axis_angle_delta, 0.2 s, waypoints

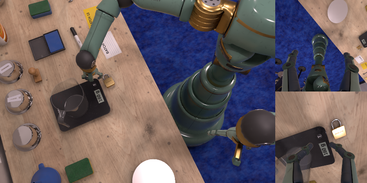R 275 -498 80, 1 -1 -100, -49 87 -1, 31, tips 0 -21 97, 0 20 97. L 399 -11 405, 0 0 -100, 0 -100 0, 83, tips 0 50 96, 0 -49 97. Camera 563 -187 1050, -29 -12 -95, -36 93 -1

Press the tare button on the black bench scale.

right position: 0.8 -0.3 -1.3; rotation: 0.84 0.28 0.47 0.8; thumb: 0.0 0.0 0.0; index: 0.0 0.0 0.0
left position: 0.0 0.0 0.0; rotation: -0.67 -0.74 0.03 0.1
